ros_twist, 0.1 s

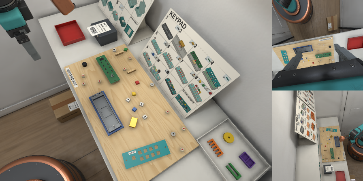R 499 298 341, 0 0 -100, 0 100 0, 110. Camera 549 -165 721, 31 37 -87, 84 -54 7

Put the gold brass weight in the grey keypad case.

twist: {linear: {x: -0.002, y: 0.000, z: 0.001}, angular: {x: 0.00, y: 0.00, z: 0.00}}
gripper: {position: 0.110}
